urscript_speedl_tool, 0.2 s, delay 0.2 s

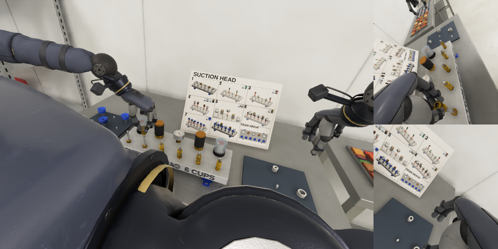R 383 282 371, 0 100 0, 33 0 95, 52, tips 15 13 124, 24 80 126, 6 80 126, -10 40 66, -21 39 60. L -123 346 484, 0 100 0, -100 0 -2, 8, tips 15 -34 124, 24 -56 126, 6 -58 125, -10 -43 56, -22 -41 51. Base. Camera 489, 5 55 83, 100 -8 0

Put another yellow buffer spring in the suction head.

speedl(in_tool([0.000, 0.000, 0.000, 0.00, 0.00, 0.00]), a=5) # right
rq_move(117) # right
set_thumb([0.000, 0.000, 0.000]) # right
set_index([0.000, 0.000, 0.000]) # right
set_middle([0.000, 0.000, 0.000]) # right
set_ring([0.000, 0.000, 0.000]) # right
set_little([0.000, 0.000, 0.000]) # right
speedl(in_tool([0.000, 0.000, 0.000, 0.00, 0.00, 0.00]), a=5) # left
rq_move(255) # left
set_thumb([0.000, 0.000, 0.000]) # left
set_index([0.000, 0.000, 0.000]) # left
set_middle([0.000, 0.000, 0.000]) # left
set_ring([0.000, 0.000, 0.000]) # left
set_little([0.000, 0.000, 0.000]) # left
set_base([0.000, 0.000, 0.00])
